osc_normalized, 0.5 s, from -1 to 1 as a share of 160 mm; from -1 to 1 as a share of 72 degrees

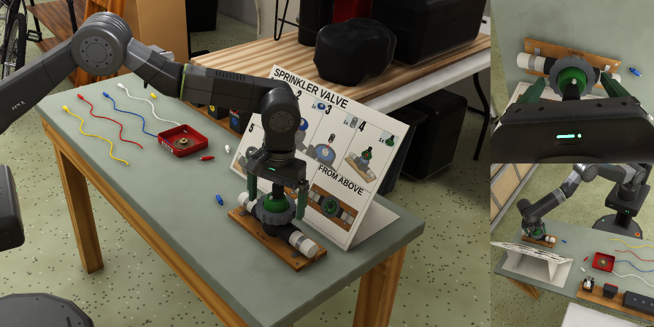R 689 -379 87, 0 0 -100, -52 86 0, 110. Camera 245 -1141 770, 36 75 -55, 90 -44 0

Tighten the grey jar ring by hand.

[0.000, -0.005, 0.355, 0.000, 0.000, 0.000, -1.00]
